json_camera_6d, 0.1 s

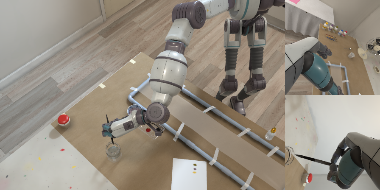R -154 135 1193, -64 -3 77, -71 42 -57, 0, tips 24 44 133, 28 66 136, 9 55 81. L 713 -80 1117, -64 76 9, -75 -65 12, 119, tips 21 13 152, 30 -130 154, 6 -130 154. Camera 1282, -4 -60 -80
{"right": {"position": [-0.154, 0.135, 1.193], "rotation": [0.302, 0.907, 0.293, -0.705, 0.419, -0.572], "gripper": 0.000, "thumb": [0.024, 0.044, 0.133], "index": [0.028, 0.066, 0.136], "middle": [0.009, 0.055, 0.081]}, "left": {"position": [0.713, -0.080, 1.117], "rotation": [-0.149, -0.007, -0.989, -0.755, -0.645, 0.118], "gripper": 0.119, "thumb": [0.021, 0.013, 0.152], "index": [0.030, -0.130, 0.154], "middle": [0.006, -0.130, 0.154]}}

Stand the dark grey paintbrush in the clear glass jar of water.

{"right": {"position": [-0.154, 0.140, 1.206], "rotation": [0.302, 0.907, 0.292, -0.705, 0.419, -0.572], "gripper": 0.000, "thumb": [0.024, 0.047, 0.132], "index": [0.029, 0.063, 0.134], "middle": [0.009, 0.055, 0.081]}, "left": {"position": [0.713, -0.080, 1.117], "rotation": [-0.149, -0.007, -0.989, -0.755, -0.646, 0.118], "gripper": 0.119, "thumb": [0.021, 0.013, 0.152], "index": [0.030, -0.130, 0.154], "middle": [0.006, -0.130, 0.154]}}
